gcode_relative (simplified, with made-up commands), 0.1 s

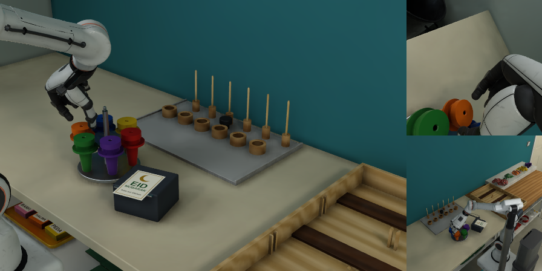R 450 179 140, 35 6 -94, -16 99 0, 38, tips 22 26 177, 22 107 178, 9 62 105, -14 57 94, -30 55 84. Base. Camera -351 -1011 779, 66 61 -44, 68 -73 0

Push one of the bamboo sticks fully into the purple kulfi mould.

G91 G1 X3.8 Y-0.2 Z19.0 A0.0 B-0.1 C-0.5 S37.3
